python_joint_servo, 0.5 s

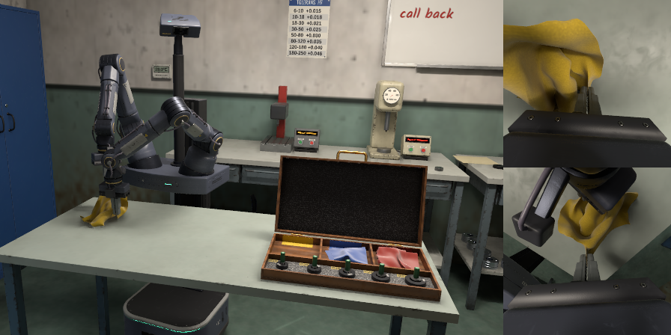R joints -38 30 -24 121 -12 37 -28, 369 -118 136, 0 1 -100, 81 -59 0, 2. L joints -8 65 25 90 -49 54 -109, 444 -19 37, -10 -2 -99, -16 99 0, 2. Torso joints 597. Base. Camera 1759 1027 636, -91 -33 -24, -35 94 3
right.servo_j([-0.664, 0.532, -0.425, 2.107, -0.202, 0.645, -0.496])
right.gripper.move(0.002)
left.servo_j([-0.134, 1.127, 0.443, 1.574, -0.862, 0.946, -1.900])
left.gripper.move(0.002)
torso.move(0.597)
base.move(0.000, 0.000, 0.000)

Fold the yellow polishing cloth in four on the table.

right.servo_j([-0.717, 0.503, -0.423, 2.097, -0.199, 0.699, -0.447])
right.gripper.move(0.001)
left.servo_j([-0.102, 1.008, 0.458, 1.592, -0.799, 1.005, -1.864])
left.gripper.move(0.000)
